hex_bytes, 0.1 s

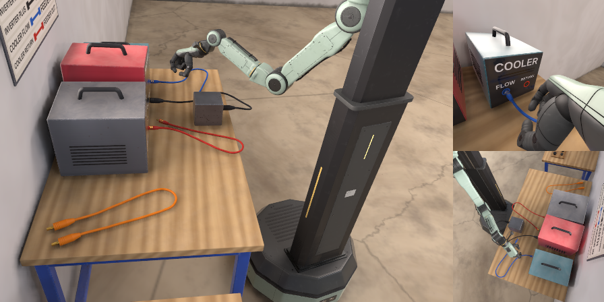R -162 825 1623, -31 90 -29, -70 -1 71, 10, tips 22 35 127, 24 77 129, 8 52 85, -14 49 76. Base. Camera 1725, 5 61 79, 100 -8 0

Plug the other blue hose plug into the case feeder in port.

7BD7B07F48567F1747E158008008008008008008018017F0800800800800800800
